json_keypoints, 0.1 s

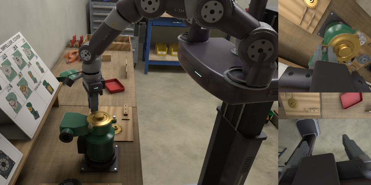R 257 -374 391, 0 0 -100, 0 -100 0, 94. L 502 -48 220, -1 1 -100, -23 97 1, 17. Base. Camera 531 716 732, -23 -83 -50, -97 23 6
{"right": {"points": [256.9, -374.0, 510.8, 256.6, -316.9, 390.8, 256.5, -430.9, 390.7]}, "left": {"points": [502.8, -48.5, 339.9, 497.8, -29.8, 220.1, 506.1, -65.6, 219.8]}, "base": [0.0, 0.0, 0.000]}

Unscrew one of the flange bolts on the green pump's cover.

{"right": {"points": [256.8, -374.0, 510.8, 256.5, -317.0, 390.8, 256.4, -431.0, 390.8]}, "left": {"points": [501.4, -47.6, 339.9, 499.2, -37.5, 220.0, 503.5, -57.0, 219.9]}, "base": [0.0, -0.1, 0.000]}
